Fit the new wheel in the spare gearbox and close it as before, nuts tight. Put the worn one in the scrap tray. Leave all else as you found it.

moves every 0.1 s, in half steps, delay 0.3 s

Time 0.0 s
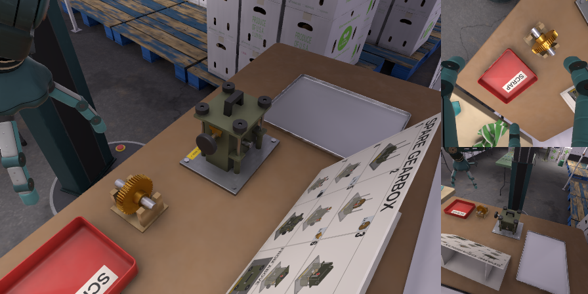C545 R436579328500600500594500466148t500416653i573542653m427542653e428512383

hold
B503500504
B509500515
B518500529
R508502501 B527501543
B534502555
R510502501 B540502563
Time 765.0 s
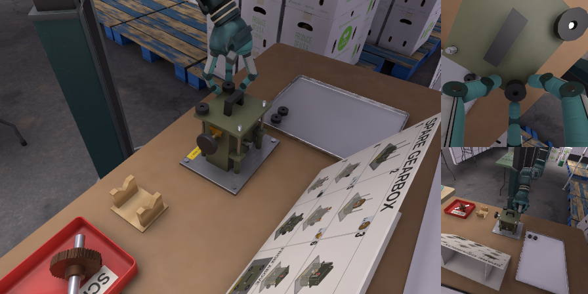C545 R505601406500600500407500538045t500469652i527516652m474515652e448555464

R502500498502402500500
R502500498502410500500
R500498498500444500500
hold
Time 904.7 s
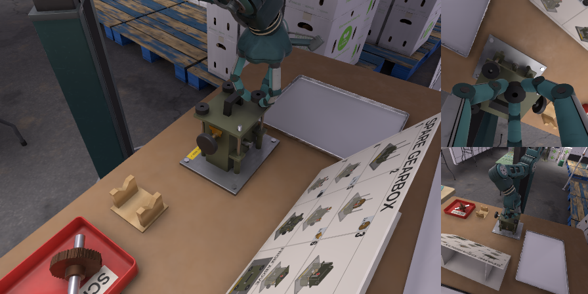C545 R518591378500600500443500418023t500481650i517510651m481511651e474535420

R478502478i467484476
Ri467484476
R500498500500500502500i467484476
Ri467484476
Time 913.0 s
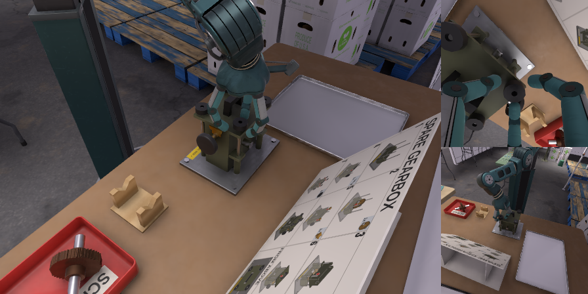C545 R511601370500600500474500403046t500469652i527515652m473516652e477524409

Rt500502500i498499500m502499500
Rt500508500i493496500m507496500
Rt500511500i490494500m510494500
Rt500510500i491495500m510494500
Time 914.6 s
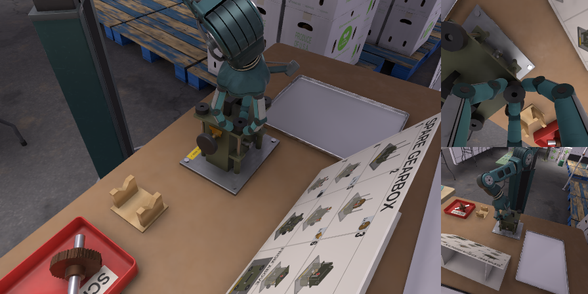C545 R511601370500600500459500409025t500480651i517510651m481511651e474529412

R500500500498552498500
R500500500498556498500
R500500500500558500500
R500500500500560500500
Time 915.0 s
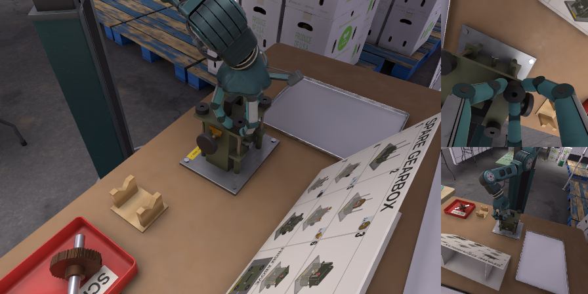C545 R511601370500600500428500431025t500480651i517510651m481511651e469536418

R502500502500560500500
R502500502500538500500
hold
Rt500518491i477486486m523486486
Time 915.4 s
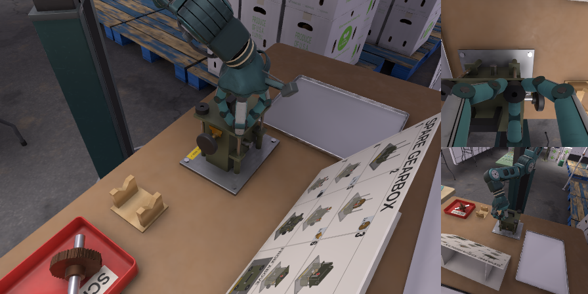C545 R511601370500600500405500470025t500480651i518510651m481511651e466541425

Rt500521489i474485483m526484483
Rt500517491i479487487m521487487
Rt500506498i492496497m508495497
Rt500499500i501500500m499500500
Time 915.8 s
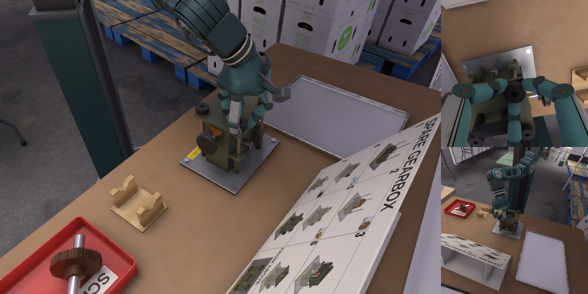C545 R511601370500600500402500480026t500480651i518510652m481511652e465542426

Rt500498500i501501500m499501500
Rt500498500i501501500m499501500
Rt500498500i501501500m498501500
Rt500494500i505503500m495503500
R500500500t500493500i507504500m494504500
Rt500494500
Rt500496501
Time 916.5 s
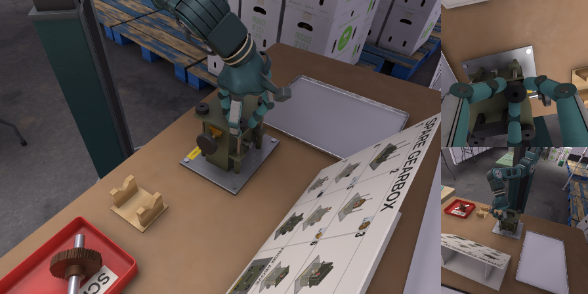C545 R511601370500600500402500480033t500476652i521512652m478513652e465542426

R498500500500498500500
R498498500500488500500
R500498498500472500500
R500498498500454500500
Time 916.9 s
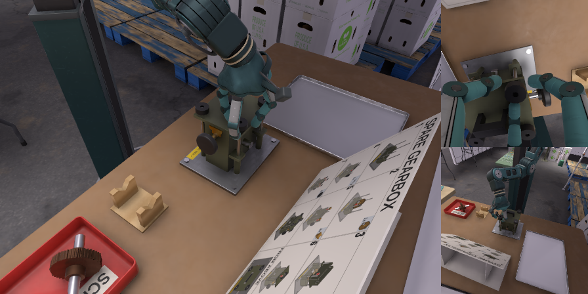C545 R511601370500600500402500479046t500469652i527516652m473516652e465542426

R500500500500442500500
R500500500500438500500
R500500500500440500500
R500498502500444500500
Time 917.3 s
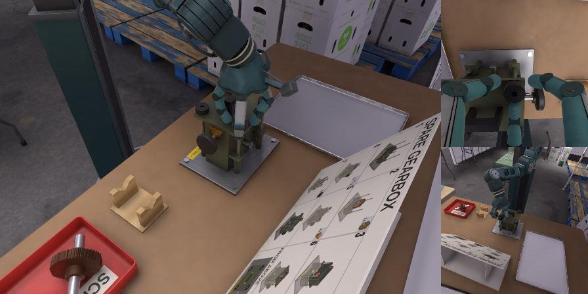C545 R511601370500600500414500449046t500469653i527516652m473516652e467538421

R500498502500446500500
R502500500500446500500
R502500500500448502500
R500498500500452502500
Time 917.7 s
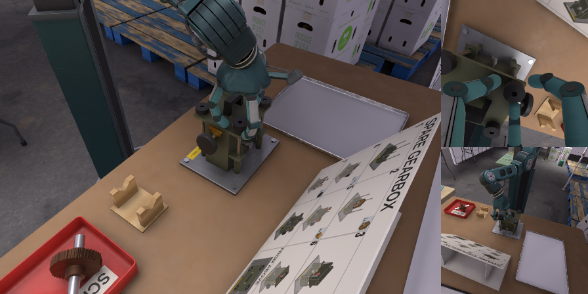C545 R511601370500600499444500417046t500469653i527516652m473516652e472532414

R500498500502456500500
R500500502502474500500
R500500502500492500500
hold
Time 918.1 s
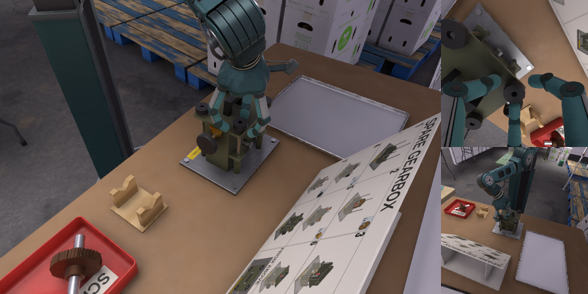C545 R511601370500600500478500402046t500469653i527516652m473516652e477524409

R498498500
hold
hold
Rt500503500i499499501m501499501
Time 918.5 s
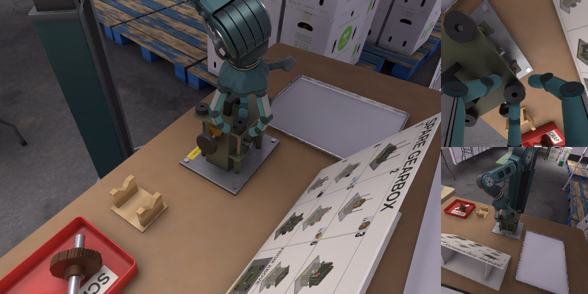C545 R511601370500600500482500402046t500469653i527516652m473516652e477524408

Rt500509500i494496501m506496501
Rt500512500i490494500m510494500
R500500500t500502500i494497500m505497500
Rt500508497i490494496m510494496
Rt500515493i482489490m518489490
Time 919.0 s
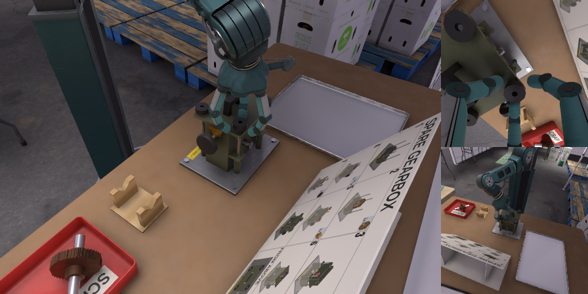C545 R511601370500600500482500402034t500477653i523513653m477513653e477524408

Rt500523488i473485482m527484482
hold
R500498498500502500500t500521489m527485482
R498500498500516500500t500521489i474485483m527484482
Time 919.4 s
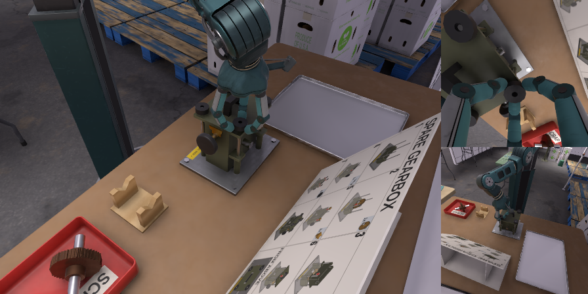C545 R511601370500600500482500402024t500480652i518510651m482511651e477524408

R498500498500530500500t500522488i474485482m528484481
R498500498500540500500t500523487i472484480m529483479
R498500498500546500500
R498500500500548500500i472484481m529483480
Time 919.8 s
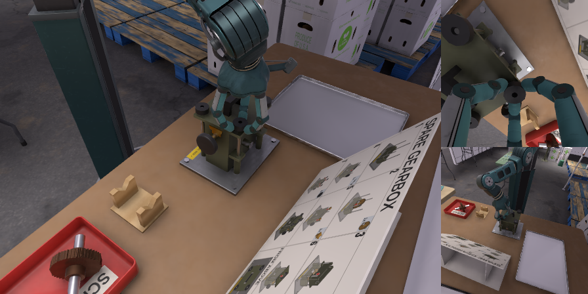C545 R511601370500600500470500404024t500480651i517510651m482510651e476525409

R498500500498550500500
R498500500500552500500
R498500500500554500500
R498500500500556500500
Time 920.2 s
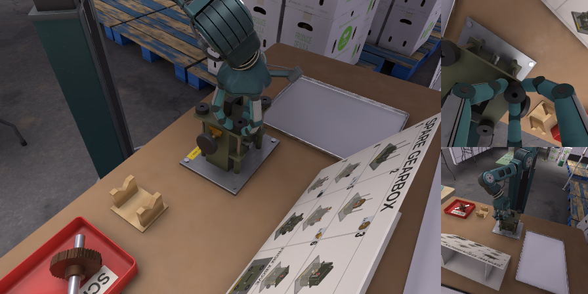C545 R511601370500600500439500421024t500480651i517510651m482510651e471532415

R498500500500560500500
R498500500500562500500
R498500500498560498500
R498500502498538498500
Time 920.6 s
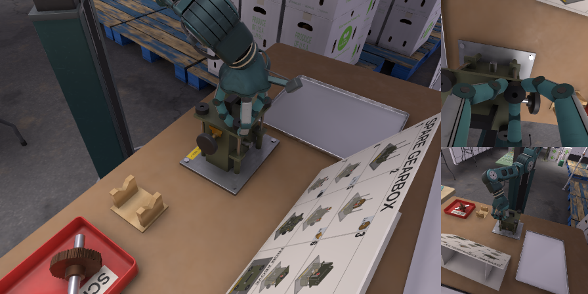C545 R511601370500600500412500453024t500481651i517510651m482511651e467538421

hold
hold
Rt500517491i478488487m523487486
Rt500506497i492496496m509495496
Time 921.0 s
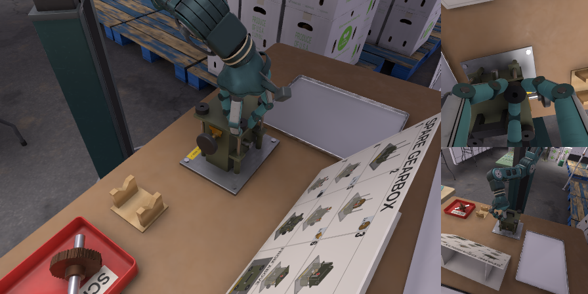C545 R511601370500600500402500480023t500481651i517510651m482510651e465542426

Rt500499500i501500500m499500500
Rt500499500
Rt500499500i501501500m499501500
Rt500498500i501501500m498501500
Rt500494500i505503500m495503500
Rt500491500i507504500m494504500
Rt500493501i507504501m495503501
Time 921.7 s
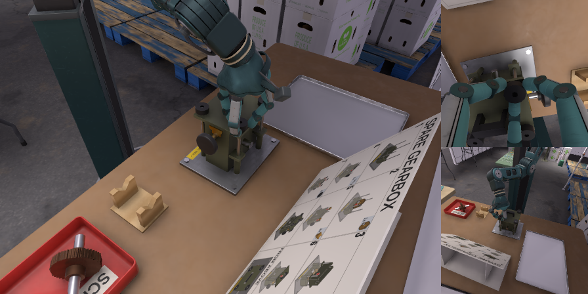C545 R511601370500600500402500480029t500477652i520512651m480512652e465542426

R500500500500502500500i504502501
R500500498500500500500m498501501
R500498498500486500500
R500496498500472500500
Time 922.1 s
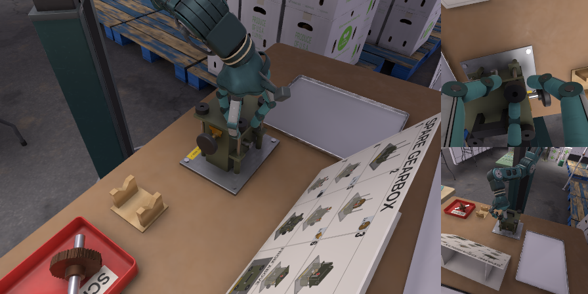C545 R511601370500600500402500480045t500469652i527515652m474515652e465542427

R500498498500454500500
R500500500500442500500
R500498500500438500500
R500498500500440502500
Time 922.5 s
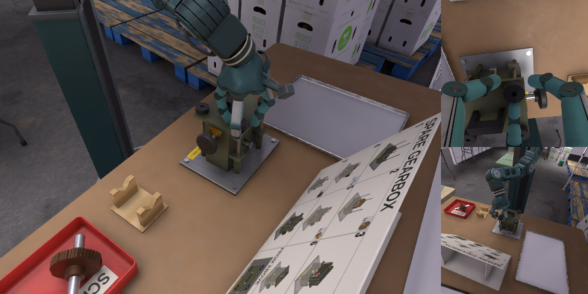C545 R510601370500600500408500460046t500469652i527516652m473516653e466540423

R502498500500442502500
R502500500500444500500
R500500500502448500500
R500498500502450500500
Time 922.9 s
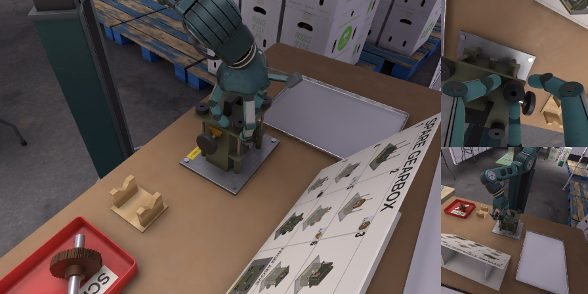C545 R511601370500600499436499423046t500469652i527516652m473516653e471533415

R500498500500452500500
R500500500500456502500
R500498500500472502500
R500498502
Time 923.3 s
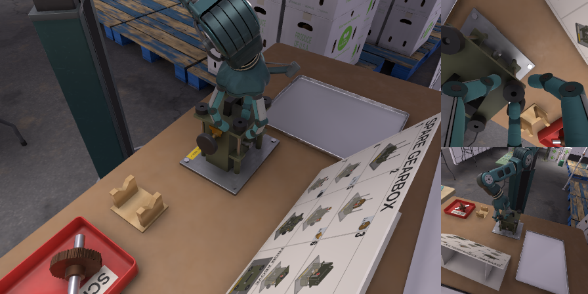C545 R511601370500600500470500405046t500469652i527516652m473516653e476526410

hold
hold
Rt500503500i498499500m503498500
Rt500508500i493496500m508496500
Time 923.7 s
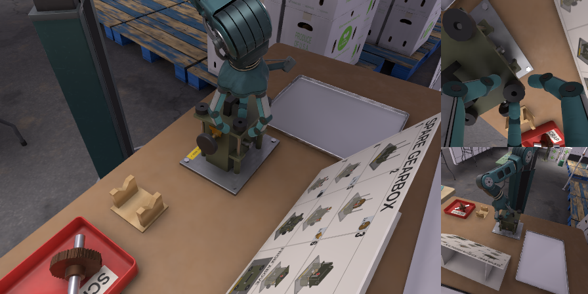C545 R511601370500600500482500402046t500469652i527516652m473516653e478523408

Rt500512500i490494500m511494500
Rt500502499i497498499m504498499
Rt500511496i486492494m514492494
Rt500518491i478487487m523487486
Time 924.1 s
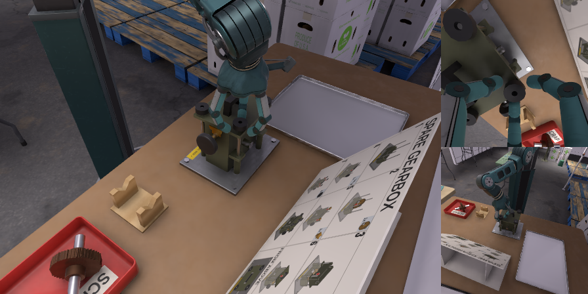C545 R511601370500600500482500402032t500476653i522513653m479512653e478523408

R500500500500502500500t500523489i473485483m528484482
R502500500500516500500t500517492i479488488m522487487
R502500500500530498500
R500500500500540498500
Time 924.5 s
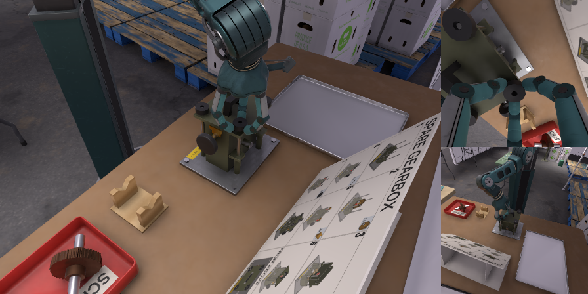C545 R510601370499600500481500402024t500479651i518510651m482510652e478523408

R502500500498544500500t500519490i477487486m524486484
R502500500498546500500t500517492i480489488m521488487
R502500500500550500500
R502500500500552500500t500519491i477487486m524486485
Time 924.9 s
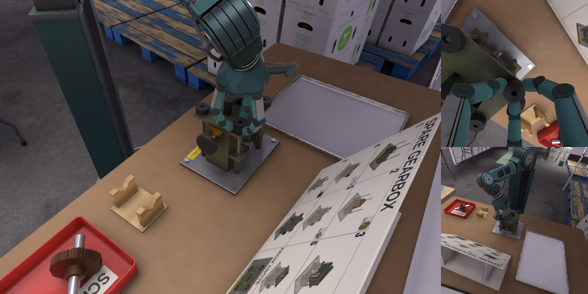C545 R510601370500600500455500411024t500479651i517510651m482510652e474529412

R502500500500552498500t500518491i479488487m523487485
R502500500500554498500
R502500498498558500500
R502500500498562500500t500520490i476486485m526485483
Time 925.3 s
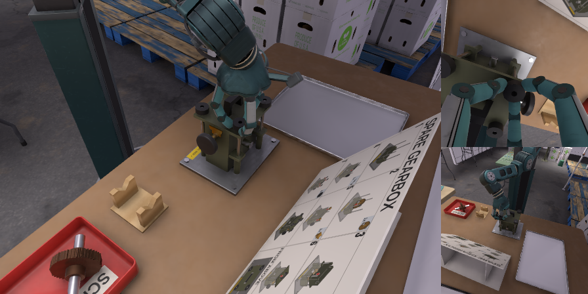C545 R510601370500600500424500435024t500479651i517510651m482510652e469535418

R502500500498560500500t500523488i473485482m529483480
R502500498500536500500t500524487i472484481m530483479
R502500498500512500500
hold
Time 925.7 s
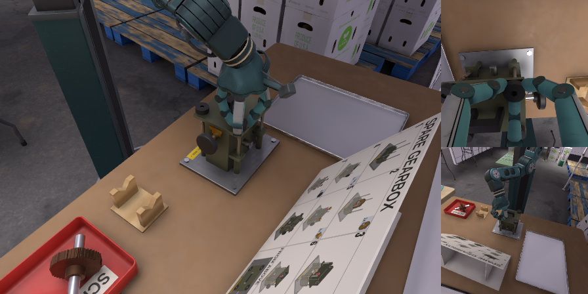C545 R510601370500600500403500475024t500479651i517510651m483510651e465542425

hold
Rt500518491i478487487m523486486
Rt500506497i492495496m508495496
Rt500499500i501500500m499500500
Rt500499500
Rt500498500i501501500m499501500
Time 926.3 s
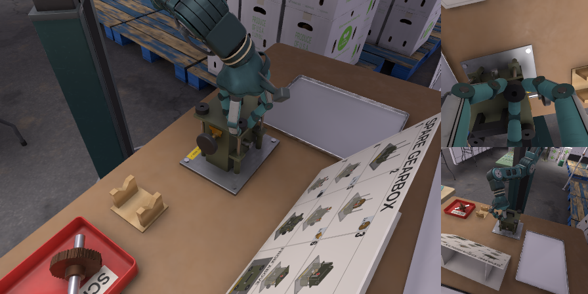C545 R510601370500600500402500481027t500478651i519511651m481511652e465542426

Rt500498500i501501500m499501500
Rt500494500i505503500m495503500
Rt500493501i507504501m493504500
hold
Rt500497501
R498500502500498500500t500498500m499501500
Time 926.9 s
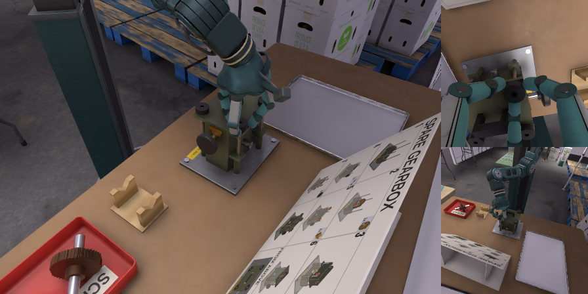C545 R511601370500600500402500480035t500474652i522513651m477513652e465542426

R500498502500486500500
R500498500500472500500
R500498498500454500500
R500500500500442500500
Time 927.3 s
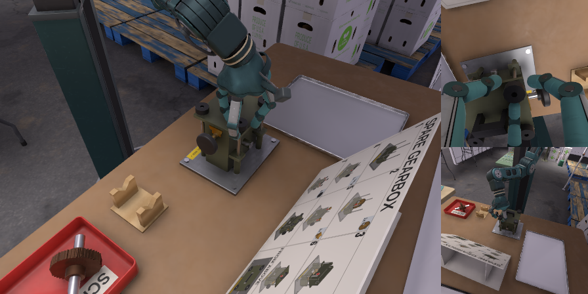C545 R510601370500600500402500478045t500469652i526515652m473516652e465542425

R500500500500438500500
R500500500500440500500
R500498500500442500500
R500498502500444500500
